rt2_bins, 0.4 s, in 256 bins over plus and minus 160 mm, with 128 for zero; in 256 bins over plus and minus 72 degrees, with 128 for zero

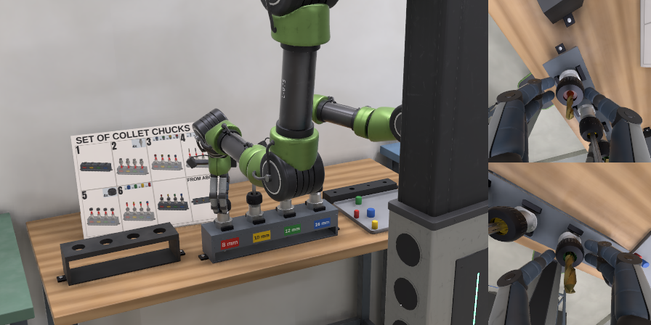R 482 -11 967, 1 -1 -100, 43 -90 1, 44, tips 0 -31 145, 12 31 147, -12 30 147. L 509 168 966, -1 0 -100, 77 -64 -1, 44, tips 0 31 145, 12 -30 147, -12 -30 147. Base. Camera -957 954 1690, 81 -47 -35, -51 -86 -3

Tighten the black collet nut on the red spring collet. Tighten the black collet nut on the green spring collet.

0 128 128 128 129 128 148 164 128 127 128 128 128 128 128 128 128 128 128 128 127 128 147 166 128 128 128 128 128 128 128 128 128 128 128 128
